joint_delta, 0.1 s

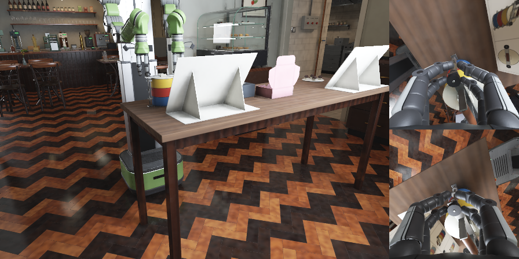R joints -2 8 49 52 127 138 -28, 571 -184 994, 1 0 -100, -92 40 -1, 6, tips 18 -13 144, 18 10 144, -18 21 146, -18 -20 147. L joints -21 23 37 44 132 132 -51, 582 5 993, -1 1 -100, 91 -41 -1, 4, tips 18 12 144, 18 -8 143, -18 -20 147, -18 20 147. Torso joints 825. Base. Camera 1823 -597 1160, -82 46 -34, 49 87 -2

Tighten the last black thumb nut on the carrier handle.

R494505467540471540734515t500493502i500510503m500498501r500502500 L499509515460524465268517t500507502i500490503m500502500r500498500 B500500500
